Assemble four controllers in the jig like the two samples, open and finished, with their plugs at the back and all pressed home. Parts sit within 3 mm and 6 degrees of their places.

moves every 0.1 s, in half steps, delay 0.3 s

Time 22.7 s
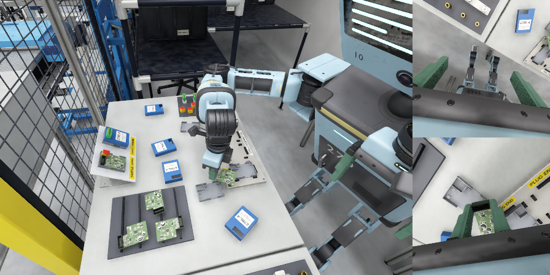C545 R514639353499600500516501599030e510596429 L570581295500600500451500587110e607556234

R528518509500476498500
R509516502
R502512500
R500506500500500500500
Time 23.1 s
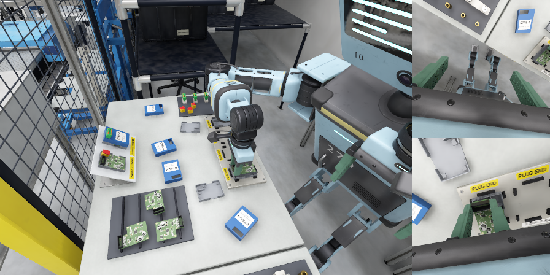C545 R527641358500600500479500598030e511597432 L570581295500600500450500587110e607556234

hold
hold
R500502500500500502500
R500506500499500504500
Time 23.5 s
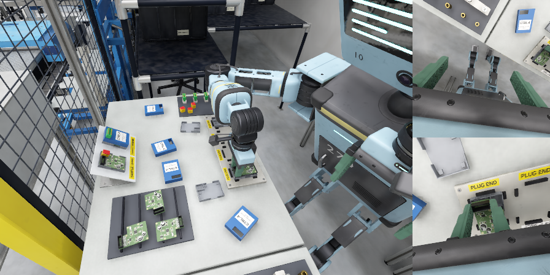C545 R527643358500600500478500597030e511598433 L570581295500600500450500587110e607556234

R502510500
R502510502
R500510502
R500510500
R500508500
